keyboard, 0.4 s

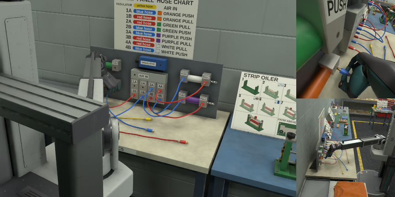R -185 638 1652, -10 89 45, 89 28 -35, 0, tips 20 35 105, 19 59 103, 7 32 69, -8 29 63, -17 31 56. Base. Camera 719, 2 38 93, 100 -4 0

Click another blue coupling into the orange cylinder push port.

> d3 w3
